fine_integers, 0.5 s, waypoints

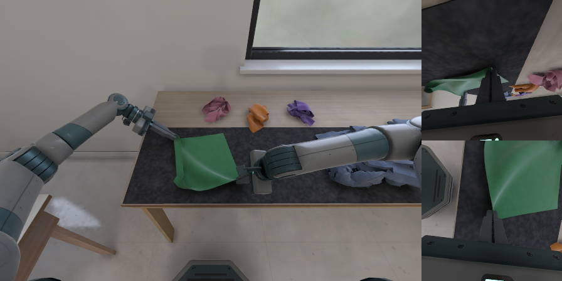R 456 -111 27, 30 26 -92, 95 0 31, 2. L 677 174 32, -7 -76 -64, 100 -9 -1, 2. Base. Head 0 49. Camera 134 1 629, 66 0 -75, 0 -100 0
45637,-11112,2712,21030,22011,6207,192,67670,17429,3244,17858,16411,-8390,202,0,0,0,-3,8512

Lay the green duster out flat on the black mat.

45630,-11137,2699,21026,22010,6220,0,68042,18021,2631,17832,16467,-8277,491,2,1,0,-8,8509
